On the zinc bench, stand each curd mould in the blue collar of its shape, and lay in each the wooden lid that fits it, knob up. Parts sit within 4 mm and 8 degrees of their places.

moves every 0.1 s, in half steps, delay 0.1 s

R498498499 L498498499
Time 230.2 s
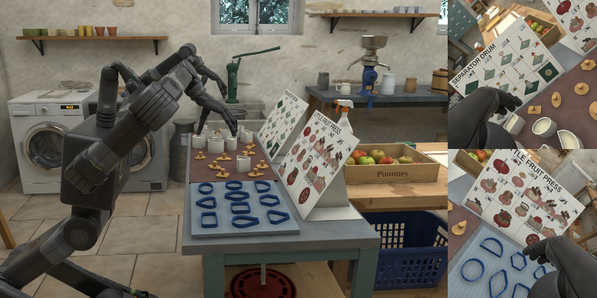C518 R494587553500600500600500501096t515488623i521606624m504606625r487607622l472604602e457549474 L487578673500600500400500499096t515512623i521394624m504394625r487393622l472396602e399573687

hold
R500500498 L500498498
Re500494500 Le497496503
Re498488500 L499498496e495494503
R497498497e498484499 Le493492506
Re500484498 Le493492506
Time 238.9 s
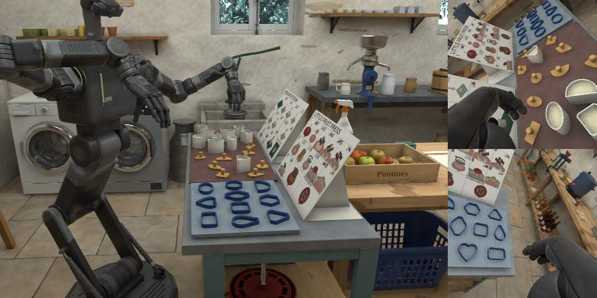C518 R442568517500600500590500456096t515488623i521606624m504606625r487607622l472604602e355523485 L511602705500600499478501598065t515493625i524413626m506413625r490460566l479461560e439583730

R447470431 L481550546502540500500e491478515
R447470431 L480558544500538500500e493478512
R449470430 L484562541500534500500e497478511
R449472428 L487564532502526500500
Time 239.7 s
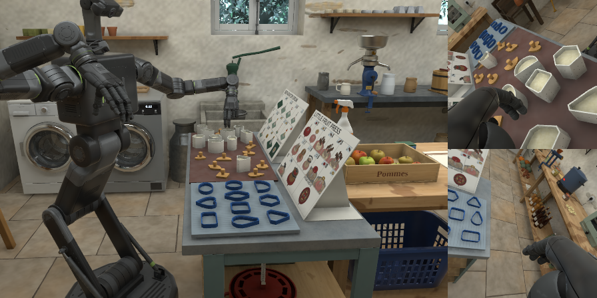C518 R423557493500600500590500456096t515488623i521606624m504606625r487607622l472604602e331539486 L507624716500600500509500600065t515493625i524413626m506413625r490460566l479461560e438580732

hold
R501500498
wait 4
R503498495 L501496496
hold
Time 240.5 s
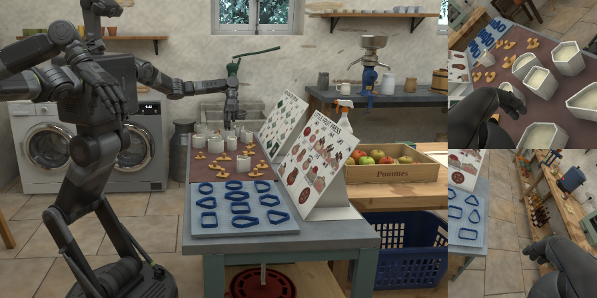C518 R423557492500600500590500455096t515488623i521606624m504606625r487607622l472604602e331539486 L507625716501600500509500600065t515493625i524413626m506413625r490460566l479461560e438580732

hold
hold
L498506500
L497514503
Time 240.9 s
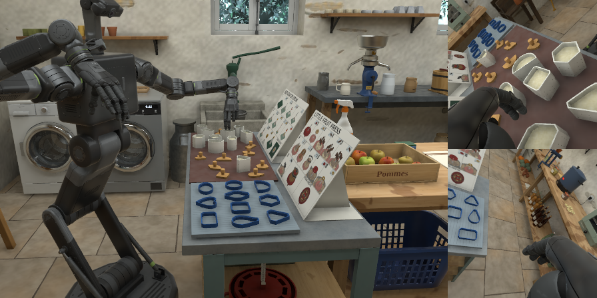C518 R423557492500600500590500455096t515488623i521606624m504606625r487607622l472604602e331539486 L507625716501600500509500600065t515493625i524413626m506413625r490460566l479461560e438580731

L497524503
L498528500t500498500i500502500m500503500
L500530500t500492500i500508500m500508500
L500528500t500488500i500511500m500512500
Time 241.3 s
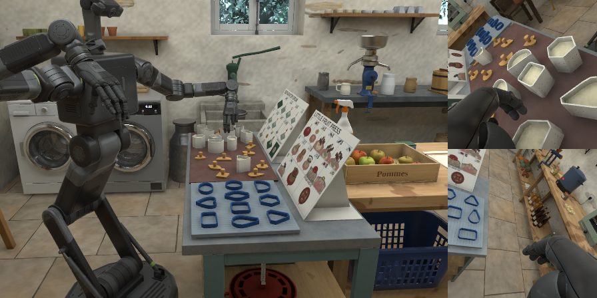C518 R423557492500600500590500455096t515488623i521606624m504606625r487607622l472604602e331539486 L506631717500600500509500600055t515489625i524418626m506418625r490460566l479461560e437583731

L500522498t500489500i500511500m500512500
L500516498t500490500i500512500m500512500
Lt500499500i500501500m500501500
Lt501491498i499503499m500503498r500499498l500500498
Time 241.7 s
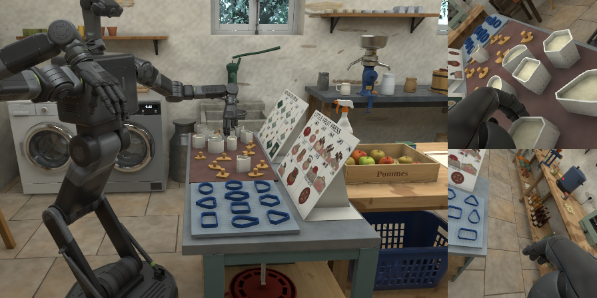C518 R423557492500600500590500455096t515488623i521606624m504606625r487607622l472604602e331539486 L506633716501600500509500600045t515486625i524425626m506425626r490460566l479461560e437584730

R502500500 Lt501483497i499505498m500506497r500500497
Lt502480496i499508498m500508497r500500497l500500497
Lt502480497i499510499m500510498r500500497
Li499510499r500500497l501499498
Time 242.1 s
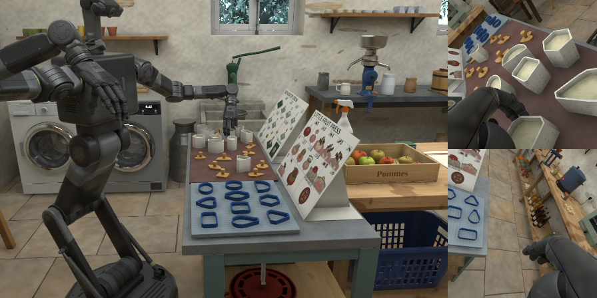C518 R423557492500600500590500455096t515488623i521606624m504606625r487607622l472604602e331539486 L506634717501600500509500600044t515484624i524425625m506424625r490460562l479461556e437584730

Lr500500497l501499498
L501500498r500500497l500499498
L502488500
L502470500r500499497l500500498
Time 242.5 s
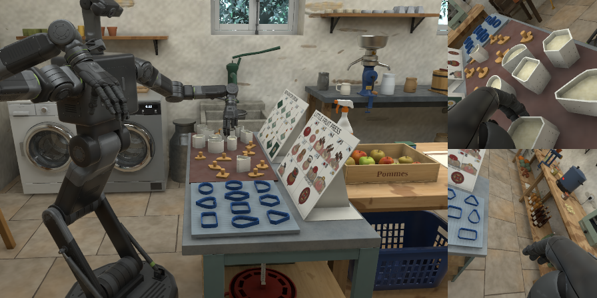C518 R423557492500600500590500455096t515488623i521606624m504606625r487607622l472604602e331539486 L506633716500600500509500600044t515484624i524425626m506425625r490460559l479459554e437584730

L502446500
L500430498l500499498
L500430498
L499440496r499499499l500499499
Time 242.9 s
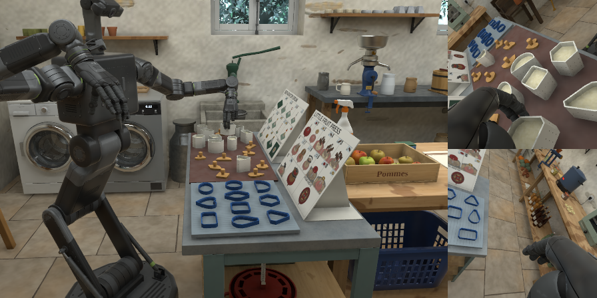C518 R423557492500600500590500455096t515488623i521606624m504606625r487607622l472604602e331539486 L506621717501600500509500600044t516484624i524425626m506425625r491459557l478459552e437580732

L500464498
hold
Lr500498499l500500499
L501498498
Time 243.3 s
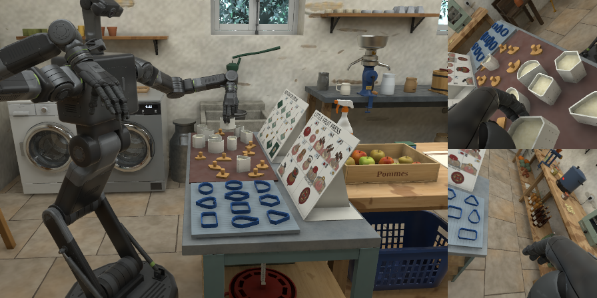C518 R423557492500600500590500455096t515488623i521606624m504606625r487607622l472604602e331539486 L506617717500600500509500600044t516484624i524425626m506425625r490457556l478458551e437579732

hold
L500494485e500496502
L502490467e500496502
L502484442
L504482418500498500500
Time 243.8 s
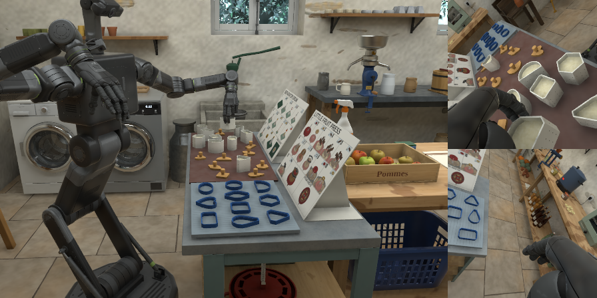C518 R423557492500600500590500455096t515488623i521606624m504606625r487607622l472604602e331539486 L506616713500600500509500600044t516484624i524425626m506425625r490457555l478458551e437578732

L505482398
L505486387498496500500
L503490382498496500500
L503494382e524498490
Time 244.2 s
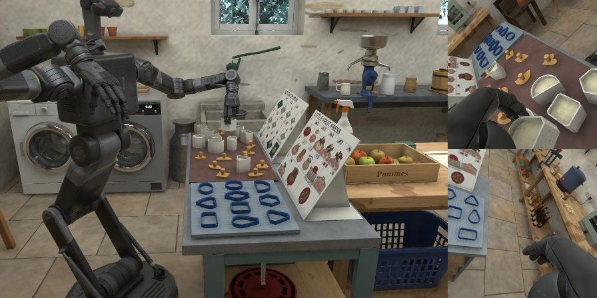C518 R423557492500600500590500455096t515488623i521606624m504606625r487607622l472604602e331539486 L507613692500600500507500600044t516484624i524425626m506425625r490457555l478458551e440580731

L505496379500496500500
L505498381
L505498379498496499500
L505498379
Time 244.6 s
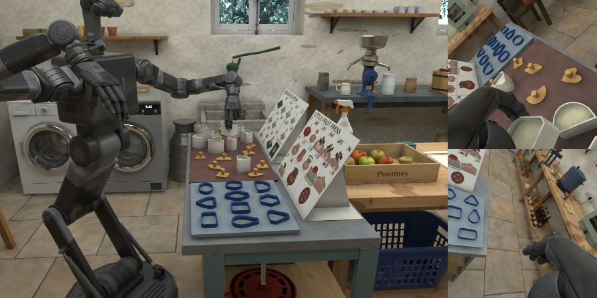C518 R423557492500600500590500455096t515488623i521606624m504606625r487607622l472604602e331539486 L507613668500600501505499600044t516484624i524425626m506425625r490457555l478458551e448580727

L506498379498496499500
L507498381
L505498379498496499500
L505498379
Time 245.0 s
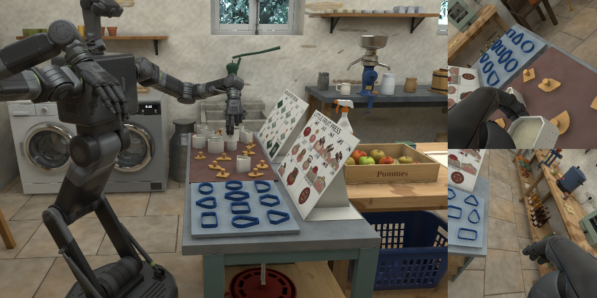C518 R423557492500600500590500455096t515488623i521606624m504606625r487607622l472604602e331539486 L508613644500600501503499600044t516484624i524425626m506425625r490457555l478458551e458587714

L505496381500496498500
L505496381
L504498384500496500500
L504498384
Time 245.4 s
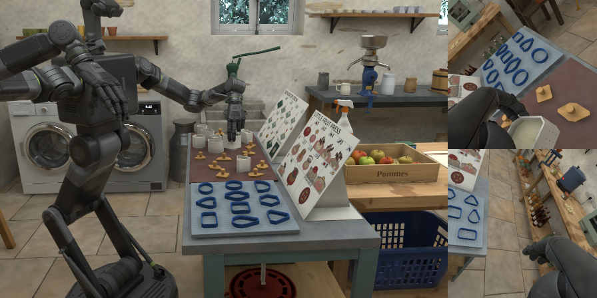C518 R423557492500600500590500455096t515488623i521606624m504606625r487607622l472604602e331539486 L509613619500600501501499600044t516484624i524425626m506425625r490457555l478458551e468592696

L504498384498496499500
L502498384
L502498386500496498500
L504496384
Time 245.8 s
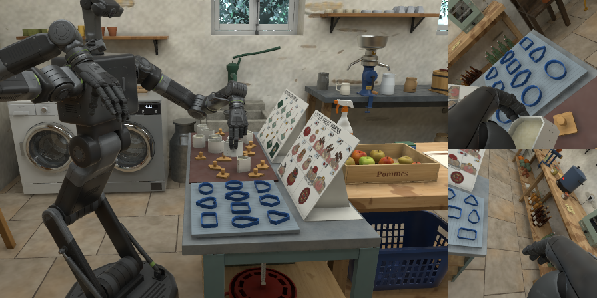C518 R423557492500600500590500455096t515488623i521606624m504606625r487607622l472604602e331539486 L510613592500600501498499600044t516484624i524425626m506425625r490457555l478458551e474594676

L504496384500496498500
L504498384
L504500386498496499500
L504502386
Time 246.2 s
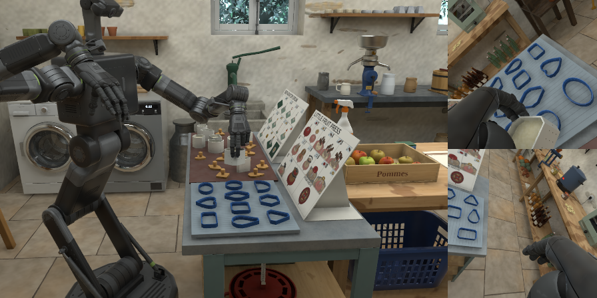C518 R423557491500600500590500455096t515488623i521606624m504606625r487607622l472604602e331539486 L511613571500600501496499600044t516484624i524425626m506425625r490457555l478458551e477591655

L503508390
L503518398500496498500
L502530417
L501542440
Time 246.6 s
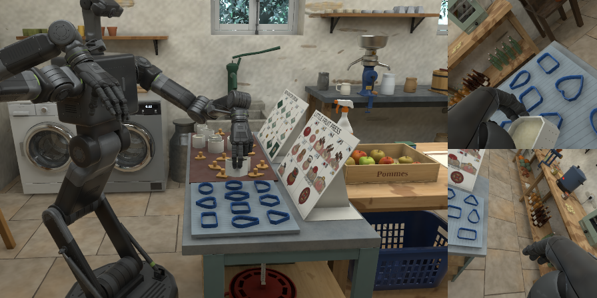C518 R423557491500600500590500455096t515488623i521606624m504606625r487607622l472604602e331539486 L512616548500600501494499600044t516484624i524425626m506425625r490457555l478458551e475586636

L501546465t500481496
L501544487
L500530500
L499514504
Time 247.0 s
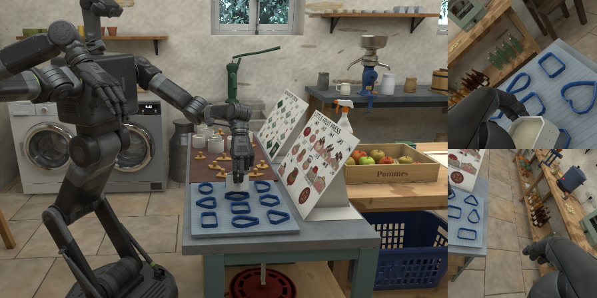C518 R423557491500600500590500455096t515488623i521606624m504606625r487607622l472604602e331539486 L512625541501600501494499600044t515484624i524425626m506425625r490457555l478458551e473587631

hold
hold
hold
hold
hold
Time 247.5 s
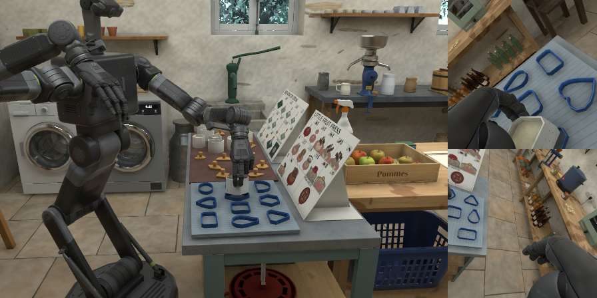C518 R423557491500600500590500455096t515488623i521606624m504606625r487607622l472604602e331539486 L512626541501600501494499600044t515484624i524425626m506425625r490457555l478458551e472587631

L500496508
hold
hold
hold
L497500505498498500500
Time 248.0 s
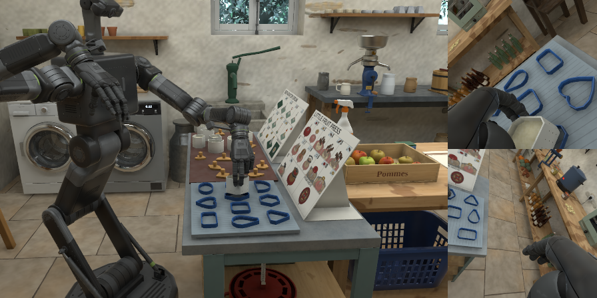C518 R423557491500600500590500455096t515488623i521606624m504606625r487607622l472604602e331539486 L512626542501600501494499600044t515484624i524425626m506425625r490457555l478458551e473588632

L497502505
L497508505498498500500
L499512502
L499516502
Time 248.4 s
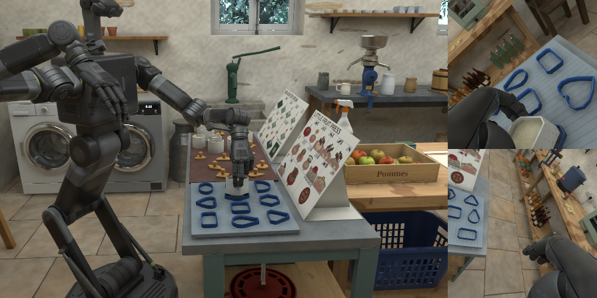C518 R423557491500600500590500455096t515488623i521606624m504606625r487607622l472604602e331539486 L512628542501600500492500600044t515484624i524425626m506425625r490457555l478458551e472589632

L499516502
L499512502
L499510502
hold
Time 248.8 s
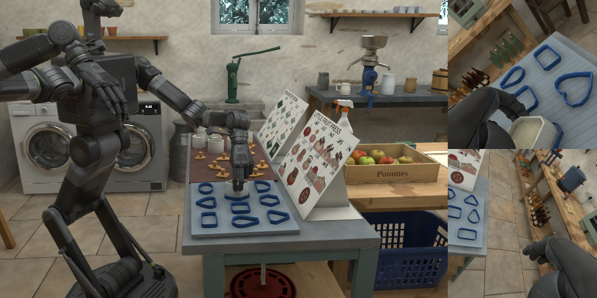C518 R423557491500600500590500455096t515488623i521606624m504606625r487607622l472604602e331539486 L512632542501600499492501600044t515484624i524425626m506425625r490457555l478458551e471590632

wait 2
Lt501490499i499505499m500505499
Lt500501500i500501500m500501500
Li500499500m500499500
Lt500501500i500498500m500498500
Lt500501500i500497500m500497500
Lt500502500i500497500m500497500
Lt500503500
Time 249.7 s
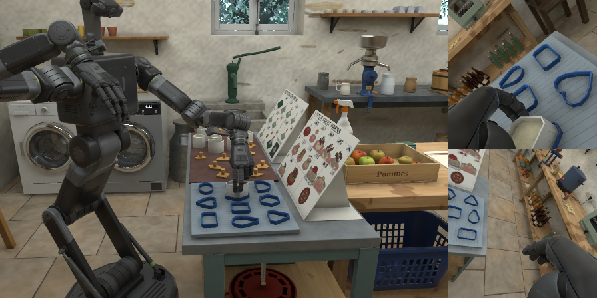C518 R423557491500600500590500455096t515488623i521606624m504606625r487607622l472604602e331539486 L512632542501600499492501600052t515488624i524421626m506421626r490457555l478458551e471590632

Lt500501500i500497500m500498500r500501502l500501501
L499488502t500502500i500496500m500496500r500502504l500501504
L499468502t500501500r500503505l501503504
L498450517r500501506l501501505
L492440543500502500500r500501503
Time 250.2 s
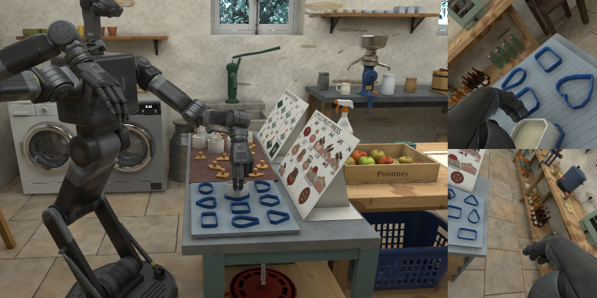C518 R423557491500600500590500455096t515488623i521606624m504606625r487607622l472604602e331539486 L511625544501600499492501600057t515489624i524417626m506417626r490459562l478461556e472589633

L488448575500504502500t500502500i500498500m500498500r500500502l500500503
L484462599500506502500r500500502
L483480612500508502500r500500502l500500502
L479490615500508500500r500500502
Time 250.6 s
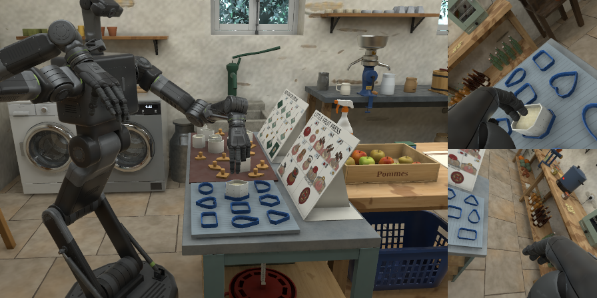C518 R423557492500600500590500455096t515488623i521606624m504606625r487607622l472604602e331539486 L508618563501600499497501600061t515491624i524415626m506415626r490460564l478461559e475594650

L480496616500508502500r500500502l501500501
L480500616500508502500
L482500616500508502500
L480500616500508502500
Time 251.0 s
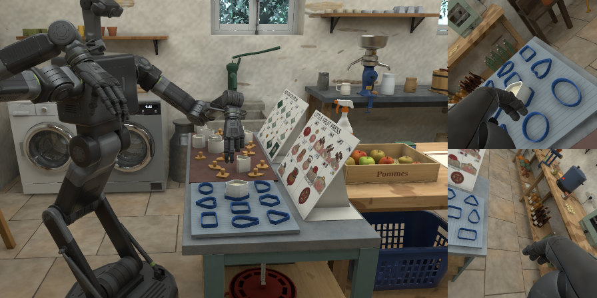C518 R423557491500600500590500455096t515488623i521606624m504606625r487607622l472604602e331539486 L505618584501600499501501600061t515491624i524415626m506415626r490460566l479461559e472598671

L480500616502508501500
L480500616502508501500
L482500616500508502500
L482500616500508502500
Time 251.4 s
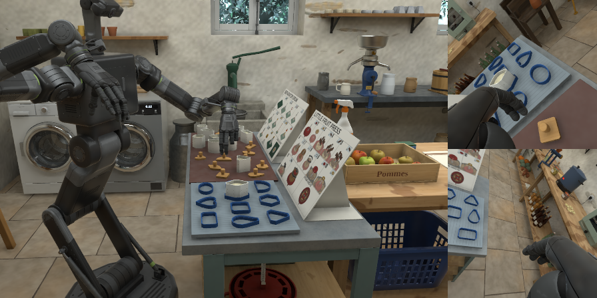C518 R423557492500600500590500455096t515488623i521606624m504606625r487607622l472604602e331539486 L501618607501600499507500600061t515491624i524415626m506415626r490460566l479461559e467597692

L481500614500508502500
L481500614500506502500
L482500616500506502500
L482500616500508502500
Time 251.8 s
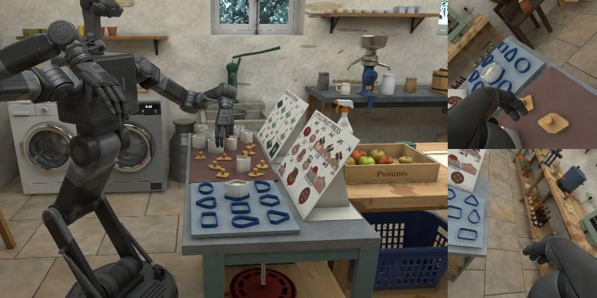C518 R423557492500600500590500455096t515488623i521606624m504606625r487607622l472604602e331539486 L497618630500600499511501599061t515491624i524415626m506415626r490460566l479461559e457590712

L481500614500508500500
L481500614502508500500e441438579
L482500610502508501500e440444567
L484502601502506501500e442466548
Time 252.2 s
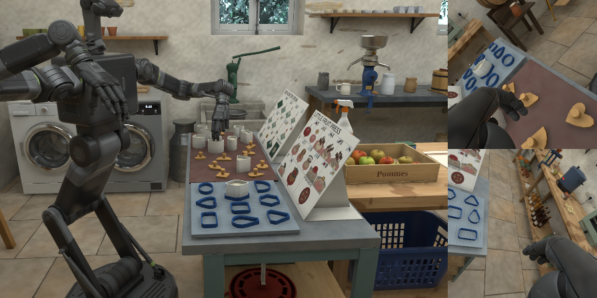C518 R423557492500600500590500455096t515488623i521606624m504606625r487607622l472604602e331539486 L492618656500600499518501598061t515491624i524415626m506415626r490460566l479461559e445578729

L486506590500506502500e446490530
L489512577500506502500
L493518555
L497528528
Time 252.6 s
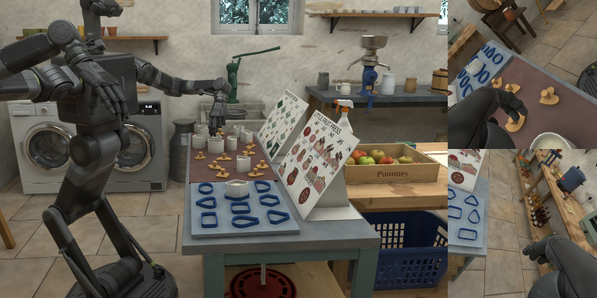C518 R423557492500600500590500455096t515488623i521606624m504606625r487607622l472604602e331539486 L490620669500600499521501598061t515491624i524415626m506415626r490460566l479461559e435579733

L500526508
hold
L501502498502500500500
hold
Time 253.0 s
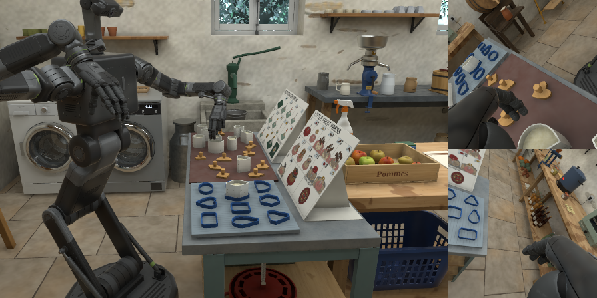C518 R423557492500600500590500455096t515488623i521606624m504606625r487607622l472604602e331539486 L490624670500600500521500598061t515491624i524415626m506415626r490460566l479461559e434580733

hold
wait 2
L501500498
L503500497
L503500497
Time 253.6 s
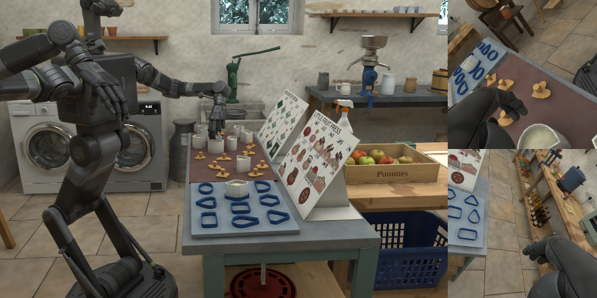C518 R423557492500600500590500455096t515488623i521606624m504606625r487607622l472604602e331539486 L490624670500600500521500598061t515491624i524415626m506415626r490460566l479461559e434580733

hold
hold
L502508500
L502516500
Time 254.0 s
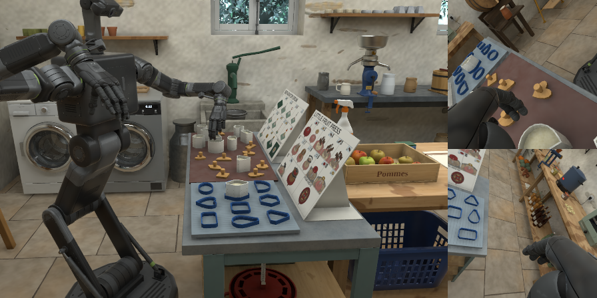C518 R423557492500600500590500455096t515488623i521606624m504606625r487607622l472604602e331539486 L490624670500600500521500598061t515491624i524415626m506415626r490460566l479461559e435580733

L502526500
L500530500t500497500i499502500m500503500
L500532500t500492500i499508500m500509500
L502528500t500488500i500511500m500512500
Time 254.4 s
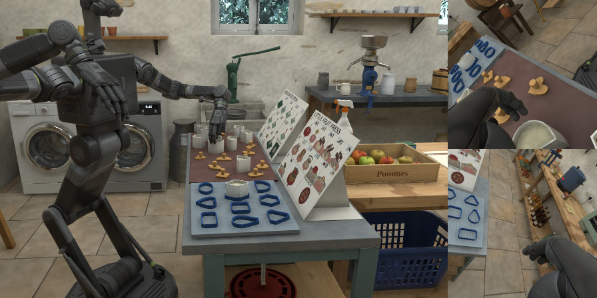C518 R423557492500600500590500455096t515488623i521606624m504606625r487607622l472604602e331539486 L490631670500600500521500598050t515486625i523420626m506421626r490460566l479461559e434582732

L502522500t500489500i500512500m500513500
L500514500t500490500i500513500m500513500
L500508500t500499499i500502499m500502499
Lt501490498i499503499m500504498r500500498l500500499
